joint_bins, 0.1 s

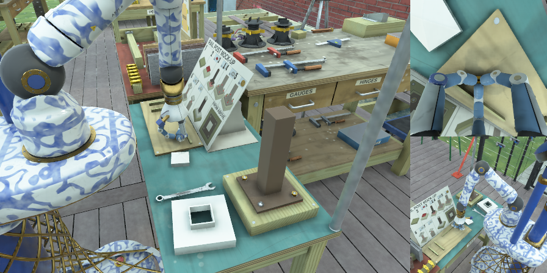R joints -13 51 21 122 -58 18 -24, 373 195 776, -1 0 -100, -31 95 1, 8, tips 0 -12 132, 10 6 132, -10 6 132. Torso joints 581. Base. Camera 224 -611 1349, 25 78 -57, 95 -31 -2

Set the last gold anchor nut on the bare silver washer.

136 121 127 135 129 126 126 0 128 128 128 128 128 128 128 128 128 128 128 128 128
